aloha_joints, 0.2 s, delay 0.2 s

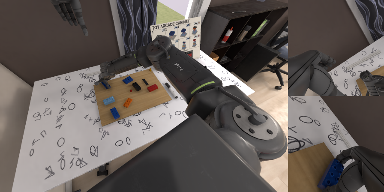R joints 87 19 -119 68 61 -37 64, 659 -87 734, 0 0 -100, 99 17 0, 57, tips 13 5 105, 20 75 105, 5 75 105, -9 34 50, -18 33 45. L joints 125 1 -99 68 91 -81 67, 562 -82 1120, 0 0 -100, -100 0 0, 81, tips 13 10 103, 18 -89 104, 3 -90 105, -11 -90 102, -24 -88 86. Torso joints 619. Base. Head -33 55. Camera 115 -41 1278, 48 -32 -82, -55 -84 0
[2.181, 0.012, -1.724, 1.185, 1.594, -1.417, 1.173, 1.00, 0.013, 0.010, 0.103, 0.018, -0.089, 0.104, 0.003, -0.090, 0.105, -0.011, -0.090, 0.102, -0.024, -0.088, 0.086, 1.518, 0.331, -2.077, 1.187, 1.066, -0.642, 1.118, 0.71, 0.013, 0.005, 0.105, 0.020, 0.075, 0.105, 0.005, 0.075, 0.105, -0.009, 0.034, 0.050, -0.018, 0.033, 0.045, 0.619, 0.000, 0.000, 0.000, -0.580, 0.953]

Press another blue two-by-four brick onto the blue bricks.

[2.177, 0.015, -1.727, 1.196, 1.590, -1.412, 1.182, 1.00, 0.013, 0.010, 0.103, 0.018, -0.089, 0.104, 0.003, -0.090, 0.105, -0.011, -0.090, 0.102, -0.024, -0.088, 0.086, 1.596, 0.388, -2.081, 1.289, 1.094, -0.679, 1.116, 0.52, 0.016, 0.048, 0.093, 0.018, 0.051, 0.102, 0.005, 0.052, 0.100, -0.009, 0.035, 0.048, -0.018, 0.034, 0.044, 0.623, 0.000, 0.000, 0.000, -0.580, 0.953]
